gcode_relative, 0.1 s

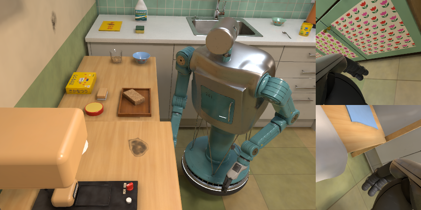R 267 -218 353, -27 13 -95, -49 -87 2, 40, tips 15 19 125, 24 74 126, 6 74 125. L 290 220 448, 0 0 -100, -100 0 0, 96, tips 15 12 123, 21 -106 124, 4 -106 125. Camera 1169 469 1519, -61 -54 -58, -68 73 3

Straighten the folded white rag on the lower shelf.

T1 G91 G1 X11.9 Y-12.0 Z-0.2 A-1.1 B-1.6 C-1.2 S40.3
